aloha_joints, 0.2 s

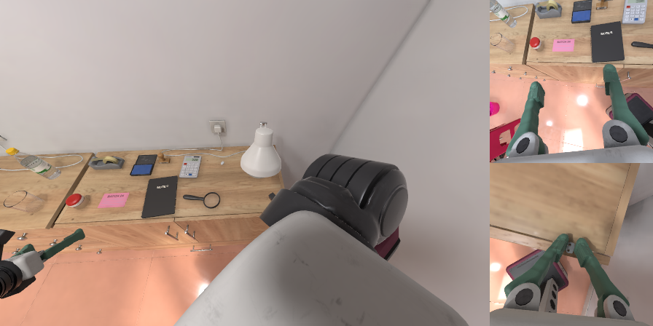R joints -37 -4 92 -25 -35 -131, 176 -342 15, 36 -33 -87, -68 -73 0, 12. L joints 20 34 96 -131 72 -18, 533 227 297, 61 -31 -73, -47 -88 -2, 100. Torso joints 939. Camera 98 -54 777, 39 -43 -81, -74 -67 0
[0.349, 0.601, 1.672, -2.287, 1.263, -0.313, 1.00, -0.639, -0.066, 1.609, -0.444, -0.603, -2.289, 0.12, 0.939]

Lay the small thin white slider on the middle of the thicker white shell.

[0.348, 0.602, 1.672, -2.287, 1.263, -0.313, 1.00, -0.644, -0.065, 1.633, -0.429, -0.619, -2.307, 0.12, 0.939]
